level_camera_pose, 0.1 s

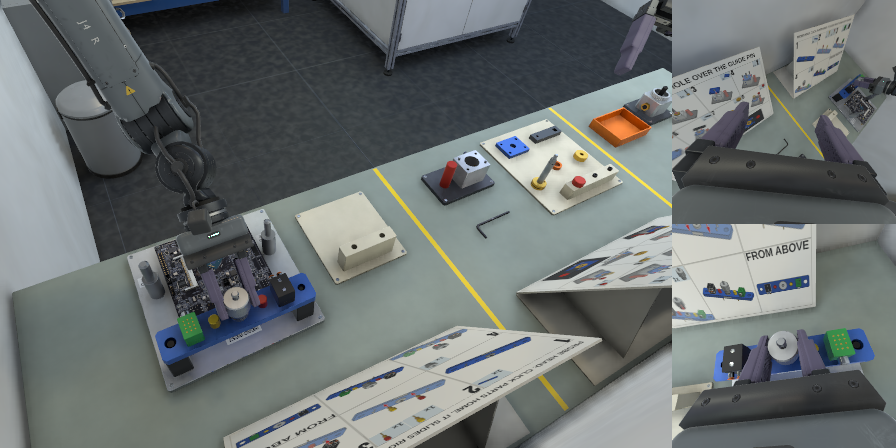R -103 592 309, 36 64 -68, -88 0 -47, 37. L 471 324 534, -33 66 -67, -94 -15 32, 94. Base. Camera 1563, 5 79 62, 100 -7 0
R474648327536564432412500453037 L618581384467566433406485532094 B500500500

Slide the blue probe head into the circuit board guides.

R474647327536564432412500453000
